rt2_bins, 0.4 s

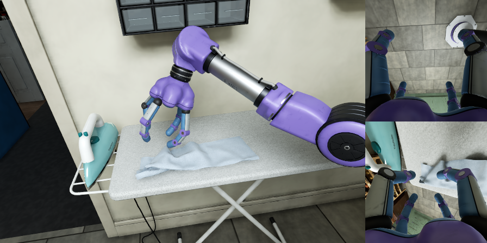R 781 -136 990, 22 38 -90, -97 2 -23, 80, tips 0 -50 179, 50 0 179, 0 50 179, -50 0 179. L 444 406 1080, 0 0 -100, 0 -100 0, 195, tips 0 110 179, 110 0 179, 0 -110 179, -110 0 179. Camera 360 209 1357, 58 -63 -52, -76 -65 -7

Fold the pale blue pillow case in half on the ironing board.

0 130 142 123 137 149 86 182 128 138 128 118 128 128 128 118 128 137 128 128 128 128 128 128 128 128 0 128 128 128 128 128 128 128 128 128 128 128 128
